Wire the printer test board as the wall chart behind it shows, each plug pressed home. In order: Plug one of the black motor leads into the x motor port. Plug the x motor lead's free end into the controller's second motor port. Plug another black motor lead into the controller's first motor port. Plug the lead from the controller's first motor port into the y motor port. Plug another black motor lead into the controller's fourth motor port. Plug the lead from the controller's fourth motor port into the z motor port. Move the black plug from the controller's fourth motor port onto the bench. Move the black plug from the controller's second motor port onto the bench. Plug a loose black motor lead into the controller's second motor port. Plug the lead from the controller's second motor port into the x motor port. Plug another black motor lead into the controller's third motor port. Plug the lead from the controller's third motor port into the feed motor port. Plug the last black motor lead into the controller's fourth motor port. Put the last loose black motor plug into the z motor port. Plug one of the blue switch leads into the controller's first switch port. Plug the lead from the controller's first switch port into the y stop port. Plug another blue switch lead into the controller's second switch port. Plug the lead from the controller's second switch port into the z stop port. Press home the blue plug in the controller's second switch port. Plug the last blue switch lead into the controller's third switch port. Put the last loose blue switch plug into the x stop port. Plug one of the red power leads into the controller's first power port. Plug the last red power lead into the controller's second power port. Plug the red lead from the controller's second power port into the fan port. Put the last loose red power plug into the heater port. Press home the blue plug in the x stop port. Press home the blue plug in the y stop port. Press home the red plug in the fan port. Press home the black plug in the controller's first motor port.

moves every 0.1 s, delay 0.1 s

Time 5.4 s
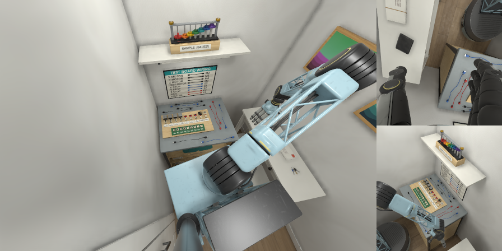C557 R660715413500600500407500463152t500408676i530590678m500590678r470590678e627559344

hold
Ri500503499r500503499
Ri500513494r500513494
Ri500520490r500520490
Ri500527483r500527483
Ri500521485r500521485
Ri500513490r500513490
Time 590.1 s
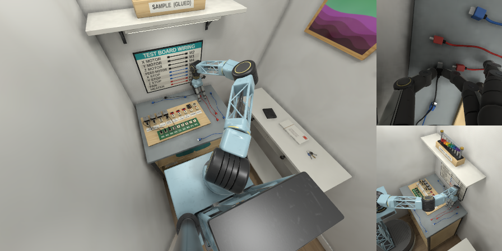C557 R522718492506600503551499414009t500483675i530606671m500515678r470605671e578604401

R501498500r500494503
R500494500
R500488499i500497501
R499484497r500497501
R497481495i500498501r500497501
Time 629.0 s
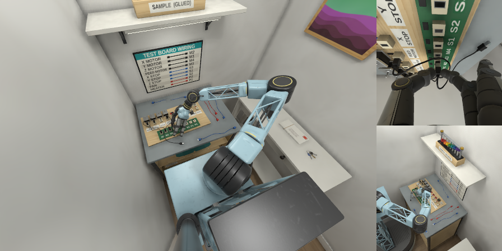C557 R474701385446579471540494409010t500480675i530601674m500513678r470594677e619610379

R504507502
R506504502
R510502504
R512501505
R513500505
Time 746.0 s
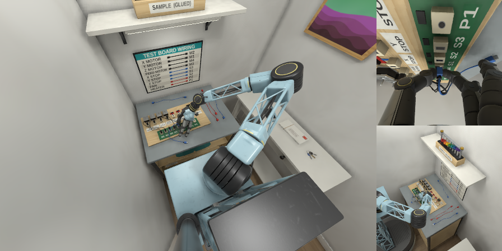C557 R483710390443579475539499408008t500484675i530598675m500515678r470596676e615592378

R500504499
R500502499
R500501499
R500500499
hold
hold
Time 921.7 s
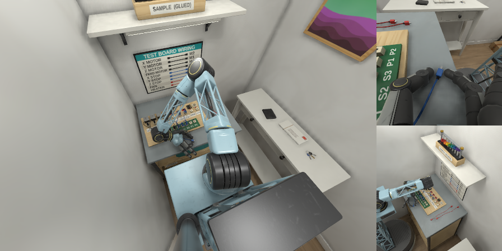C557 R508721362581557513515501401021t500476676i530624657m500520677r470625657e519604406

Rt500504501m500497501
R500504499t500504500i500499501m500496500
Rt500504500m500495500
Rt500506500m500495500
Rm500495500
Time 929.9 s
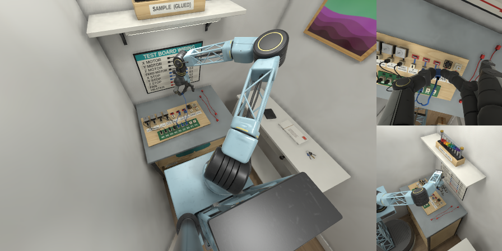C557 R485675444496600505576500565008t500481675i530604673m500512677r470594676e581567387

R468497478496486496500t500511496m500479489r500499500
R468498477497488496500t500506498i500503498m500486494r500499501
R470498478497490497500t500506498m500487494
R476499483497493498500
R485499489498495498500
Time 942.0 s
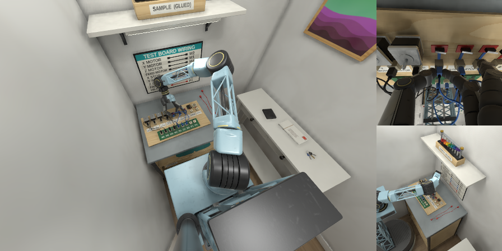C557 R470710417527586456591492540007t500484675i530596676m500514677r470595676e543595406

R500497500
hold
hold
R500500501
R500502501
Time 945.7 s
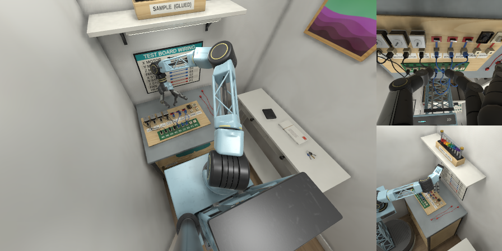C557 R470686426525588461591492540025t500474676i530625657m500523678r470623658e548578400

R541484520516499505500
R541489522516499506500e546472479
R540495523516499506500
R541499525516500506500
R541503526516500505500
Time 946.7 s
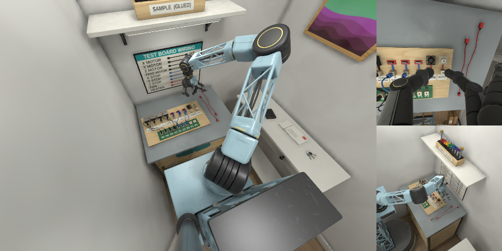C557 R509684452508599511592488538024t500475676i530625657m500523678r470623658e584561382

R535509529517500505500e528500484
R533509529517500506500
R530511529517499506500
R528514530518499506500
R524517531518499506500e524520496
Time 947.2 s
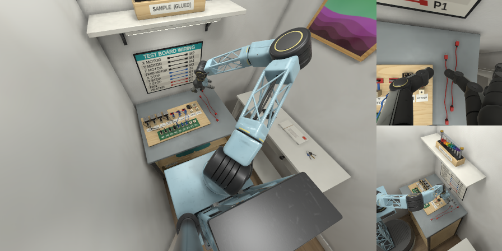C557 R526688468498592539592487536024t500475676i530625657m500523678r470623658e598561375

R522518532517499506500
R520520532516499506500
R517522531516500506500
R513524529516500506500e533559501
R509527527516500505500e526560503
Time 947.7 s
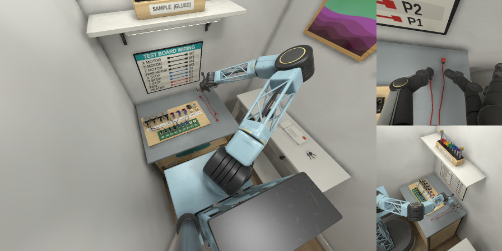C557 R537698486488576564593486534024t500475676i530625657m500523678r470623658e615583375

R505529526515499505500e520560504
R501530523513500504500e514557506
R500528519511500504500e508549506
R496523513508500503500e503538505
R496516508505500502500
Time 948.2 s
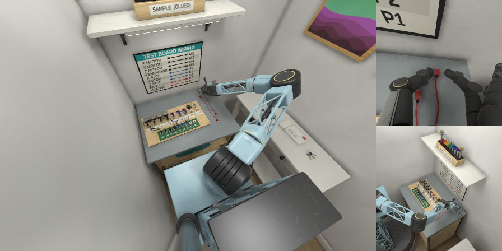C557 R539711497482561577594486533024t500475676i530625657m500523678r470623658e619603377

R498507504
R500502502
R500500500501500500500
hold
R500500500
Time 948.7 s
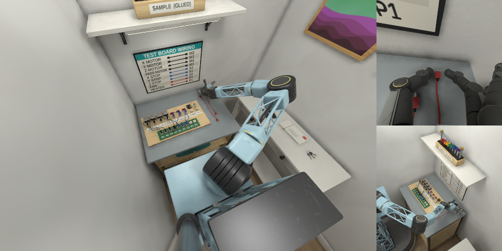C557 R538714499481557580594486532024t500475676i530625657m500523678r470623658e620609377

hold
hold
R499504499501501500500t500501500m500499500
R498508499t500502500m500496499r500501499
R498511499t500506498i500496503m500489497r500499501
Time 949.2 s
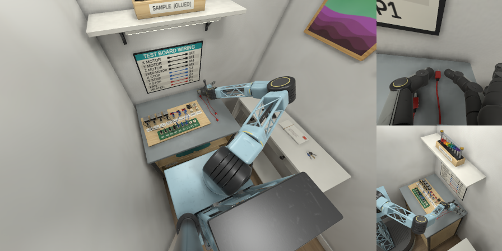C557 R538716499482556581594486531022t500476676i530625657m500521678r470623659e620612378

R500510500t500501500i500499500m500498500r500502498
R503508500i500501499m500503501
R505504501
R508502502r500503497
R511500503
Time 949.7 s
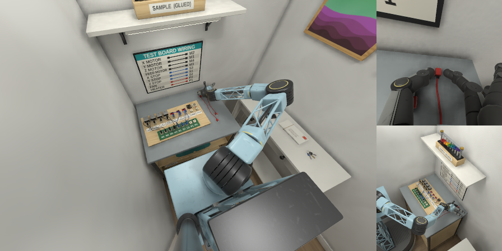C557 R539719499482556581594486531020t500477676i530625657m500520678r470622659e621615378

R515501504499500502500
R518501505499501503500
R519501505499501505500
R519501505498501506500
R519501505498501506500
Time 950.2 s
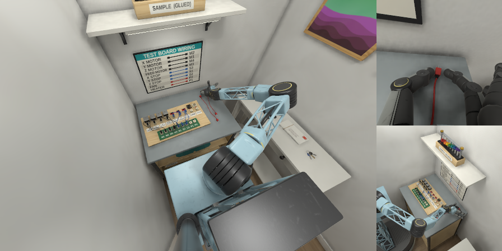C557 R548719502479556580595493530021t500477676i530624657m500521678r470622659e625616374

R518501505498501506500
R513501503499501505500
R511500502499502503500
R505500501
hold
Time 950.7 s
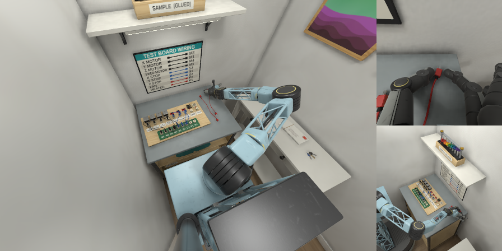C557 R555720504477557579596500528021t500477676i530624657m500521678r470622659e628617371

hold
hold
hold
R499500499500505500500
R499500498500510501500
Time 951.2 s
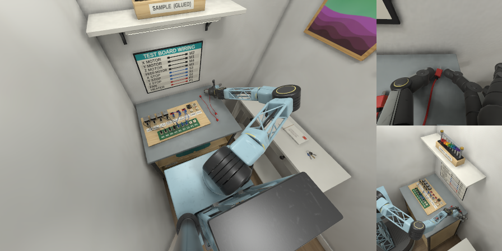C557 R555720504477557579596500527021t500477676i530624657m500521678r470622659e628617371

R498501498500510501500
R499502499500508501500
hold
hold
hold
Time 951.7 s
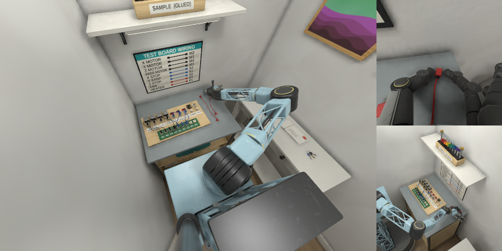C557 R554720503487556582599502515021t500477676i530624657m500521678r470622659e627619372

Rt500503500m500497500r500502498
Rt500504500m500495500
Rt500505500m500495500
R501501500t500505500m500495500r500503497
Rt500505500m500495500
Rt500504499i500499501m500494498r500503497
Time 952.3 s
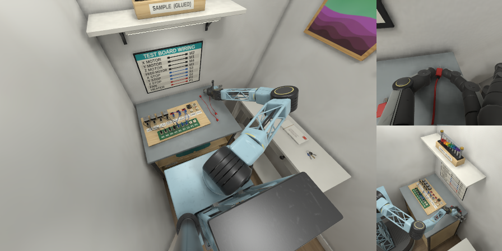C557 R554720503487556582599502515013t500480676i530624657m500516679r470621660e627620372

Rt500510496i500494505m500485493r500500499
Rt500516493i500493506m500476488r500496503
Rt500517492i500492506m500475487r500494505
Rt500517493i500492506m500474488r500495504
Ri500492506r500496503
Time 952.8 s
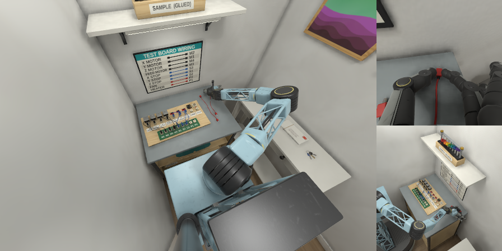C557 R554720503487556582599502515009t500482675i530616664m500515678r470613667e627620372

Ri500492505
Ri500492505r500497502
Ri500492505m500474487
R500499500i500492505
R501497500i500492504r500499501
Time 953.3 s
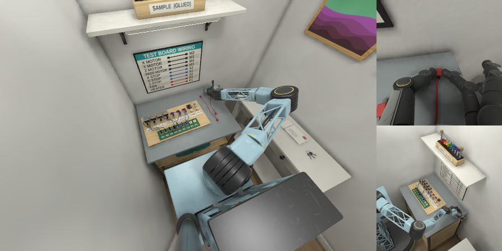C557 R554720503487556582599502515009t500482675i530604672m500515678r470608670e627620372

R500492499t500514495i500494503m500477490r500498501
R500486497t500508497i500495502m500485494r500499501e502489497
R499482495t500506498i500495502m500488495
R501482494i500497501m500487495
R500486494
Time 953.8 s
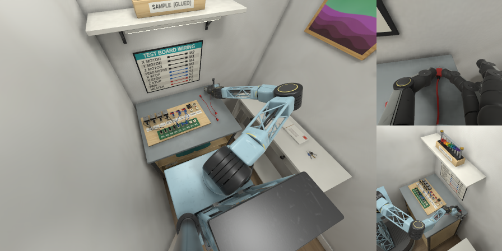C557 R554713502487556582599502515010t500482675i530595676m500515678r470605672e628614371

hold
R500499499
hold
hold
R501494496497501499500
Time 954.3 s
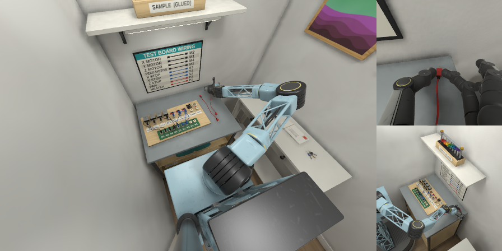C557 R555711500487556582599502515010t500482676i530594676m500515678r470606672e629611370

R503488492494503499500
R506478488491505499500t500508497m500486494e490455500
R509474484488506499500t500510496i500501500m500482492e490453497
R509470482486507498500t500512495m500479490e488450495
R506468482485507498500t500514494m500476488e486452495
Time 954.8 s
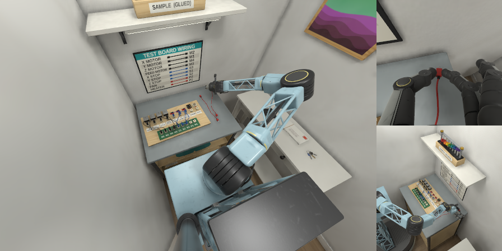C557 R558701494495569572600502506009t500482675i530595676m500515678r470606672e624591369

R506470482485507498500t500516494m500473487e482450496
R508472482485507499500
R509471482485508500500e478453494
R509471482485509502500
R509472481486509503500
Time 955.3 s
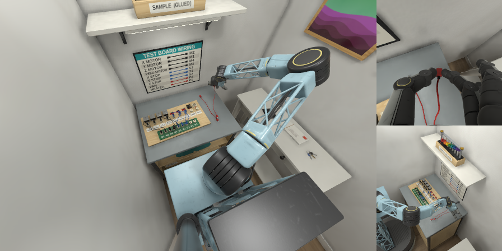C557 R563686484504585553600501491009t500483675i530595676m500515678r470606672e617568365

R508472481486509503500
R507473481486509503500
R508473481486510503500
R508473480486510503500
R508473480486509503500
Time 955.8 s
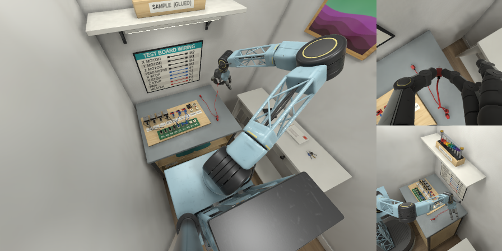C557 R567673473506595532596503474009t500483675i530595676m500515678r470606672e615559359

R509473479487509503500
R510472477489509503500e505492488
R511470475491508503500
R511469473493508503500
R511469473493508503500
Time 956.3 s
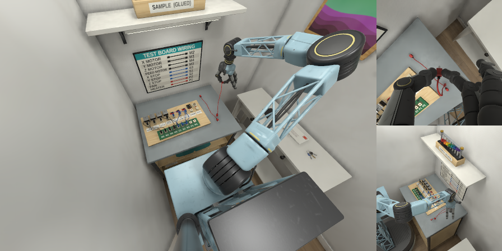C557 R572660462504599516592502460009t500483675i530595676m500515678r470606672e617555354

R509470472493508504500
R508472472493507504500
R508475470493507504500
R506478469494508503500
R504482468495508502500
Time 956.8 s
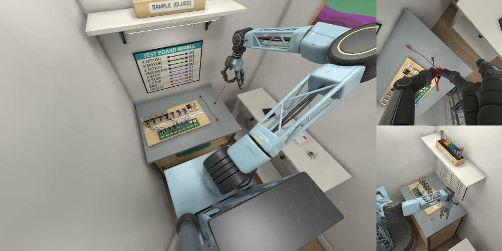C557 R576646447500600505585503448009t500483675i530595676m500515678r470606672e619546342

R501485465496507502500
R500486461497507502500
R497488459498507501500
R494490460498507501500
R490494462498506501500
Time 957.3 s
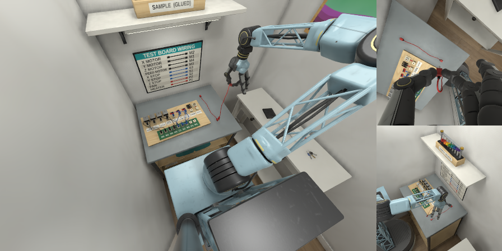C557 R575639428498600501578503437009t500483675i530595676m500515678r470606672e618536326

R489497463499506501500
R488500463499506501500
R487502462499505500500
R485505462499504500500
R483506462500504500500
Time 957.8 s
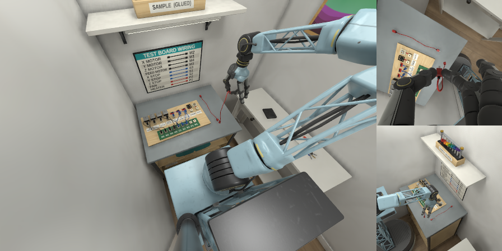C557 R569639406498600501570502429008t500483675i530595676m500515678r470606672e613525307

R479506465500505500500
R476506470500505500500
R473507474500504500500
R472508475500503500500e483488493
R470508476
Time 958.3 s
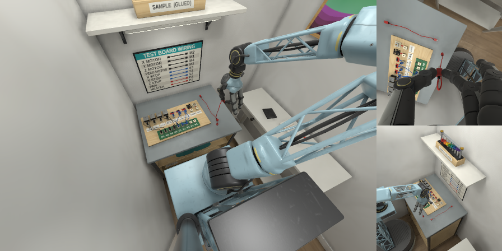C557 R558642392499600502565502424008t500483675i530595676m500515678r470606672e606519300

R468508477500501500500e499499501
R471508479500501500500e511508505
R476506482500501500500e515511507
R481504487e513510507
R485503491500501501500t500514494i500499500m500475487e510508506
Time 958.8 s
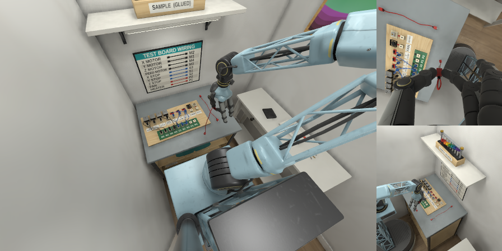C557 R542646381500600503563502423008t500483675i530595676m500515678r470606672e606519301

R492502495t500509497i500498500m500482492
Rt500505498m500487494
hold
Rt500506498i500501500
Rm500487495
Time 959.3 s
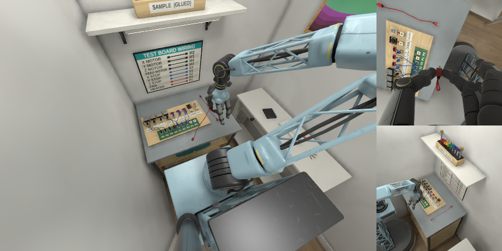C557 R540646379499600503562503422010t500481676i530593676m500514678r470606672e607520302

hold
hold
hold
hold
hold
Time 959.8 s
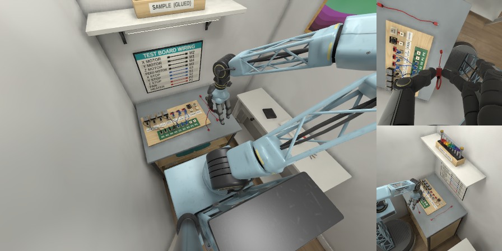C557 R540646379499600503563503422010t500481676i530594676m500514678r470606672e607520302

hold
hold
hold
hold
hold
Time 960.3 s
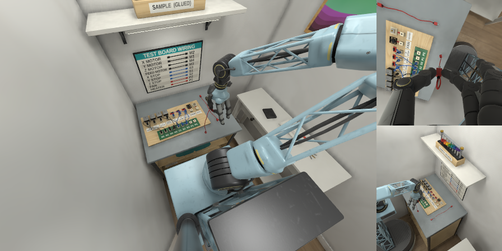C557 R540646379499600503563503422010t500481676i530594676m500514678r470606672e608520302

hold
hold
hold
hold
hold
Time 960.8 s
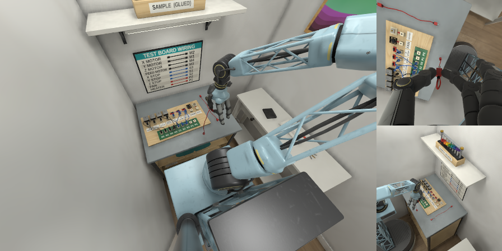C557 R540646379499600503563503422010t500481676i530594676m500514678r470606672e607520302

hold
hold
hold
hold
hold
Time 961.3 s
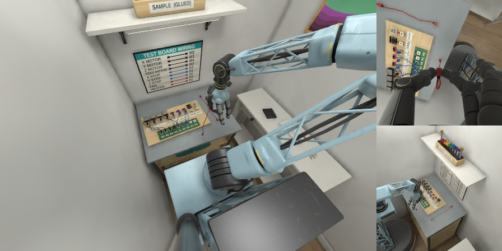C557 R540646379499600503563503422010t500481676i530594676m500514678r470606672e607520302

hold
hold
hold
hold
hold
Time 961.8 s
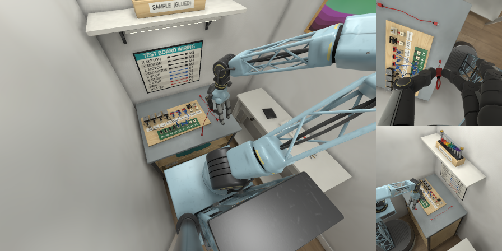C557 R540646379499600503563503422010t500481676i530594676m500514678r470606672e608520302

hold
hold
hold
hold
hold
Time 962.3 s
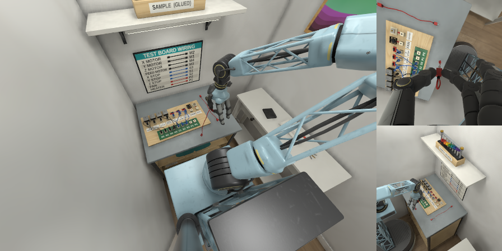C557 R540646379499600503563503422010t500481676i530594676m500514678r470606672e607520302

hold
hold
hold
hold
hold
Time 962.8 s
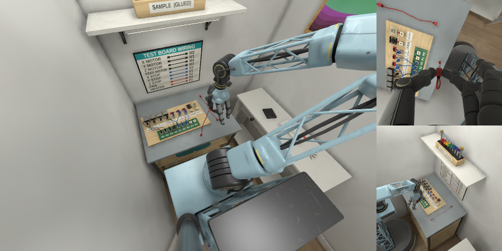C557 R540646379499600503563503422010t500481676i530594676m500514678r470606672e607520302

hold
hold
hold
hold
hold
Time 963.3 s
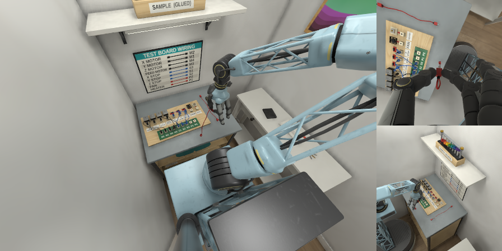C557 R540646379499600503563503422010t500481676i530594676m500514678r470606672e607520302

hold
hold
hold
R500500499
R499504498499500501500
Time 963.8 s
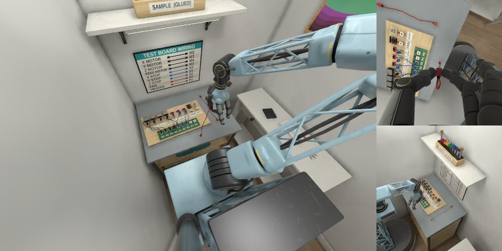C557 R541646379499600503563503422010t500481676i530594676m500514678r470606672e608520301

R498509498498501502500
R495515497497502503500
R492520496497502503500
R489522495498503503500
R488522495499503502500t500509497i500501500m500485494
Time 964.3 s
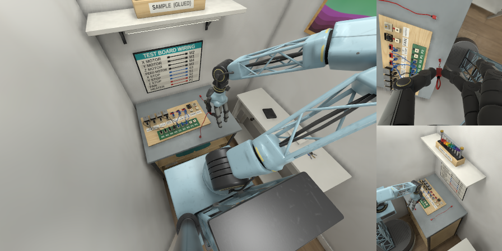C557 R538654377495600498561502420010t500481676i530594676m500514678r470606672e609522307

R488521495499503502500t500511496m500483493
R487520495499502502500t500513495m500480491
R486520497499502503500t500514494m500478489
R486521498499503503500t500515494m500475488
R486521500498503503500t500516493m500474487
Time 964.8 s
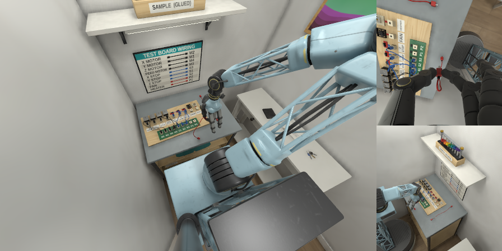C557 R531665375491600497556503418009t500482675i530595676m500514678r470606672e607523317

R487521502497503504500
R489521505497503505500i500499500
R491521508497503505500
R491520511497503506500
R491518514497503507500
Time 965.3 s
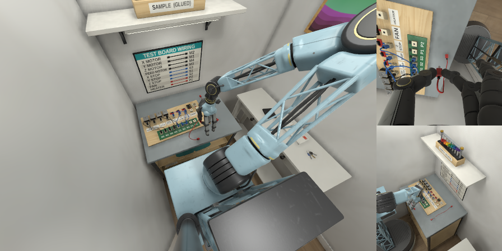C557 R524677378482598491551502414009t500482675i530594677m500514678r470606672e610533335

R492518515497503507500
R491517516497503507500t500513495m500477489
R489516516497503507500t500508497i500499500m500484493
R490515518497502508500t500506498m500487495
R492515519496502508500
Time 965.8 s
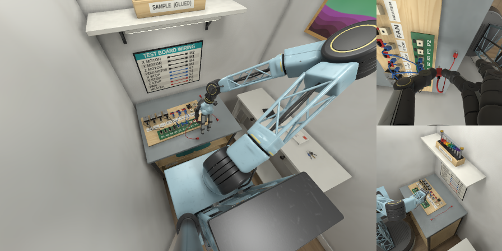C557 R520685385470594487547503412009t500482675i530593677m500514678r470606672e617546344

R494515521496502509500i500501500
R495515521496502509500
R497516520497502509500
R495517519497502509500
R493518518497502508500
